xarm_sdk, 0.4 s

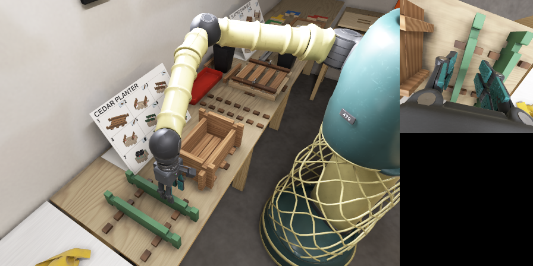R 819 -58 113, -1 0 -100, 81 59 -1, 47. Camera 915 410 854, -27 -65 -71, -92 38 0
arm.set_servo_cartesian([819.1, -57.6, 113.3, -179.4, -0.2, 125.9])
arm.set_gripper_position(353)

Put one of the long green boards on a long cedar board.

arm.set_servo_cartesian([818.1, -58.5, 103.0, -179.9, 0.3, 126.0])
arm.set_gripper_position(292)
